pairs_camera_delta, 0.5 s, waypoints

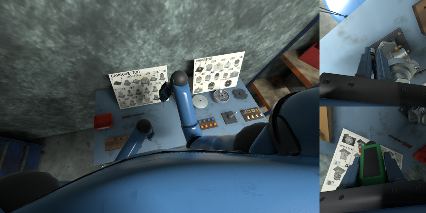R 28 -64 756, -25 26 93, -62 70 -36, 46. L -80 203 828, 0 46 89, -84 -48 25, 12. Base. Camera 930, 0 -46 -89

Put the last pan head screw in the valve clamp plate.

R: position x=+0 y=+0 z=-1 rotation rx=+0.0 ry=+0.0 rz=+0.0 grip=-14 | L: position x=+0 y=-11 z=-20 rotation rx=+0.0 ry=+0.3 rz=+0.1 grip=+1 | base forward=+0 left=+0 turn_left=+0.0
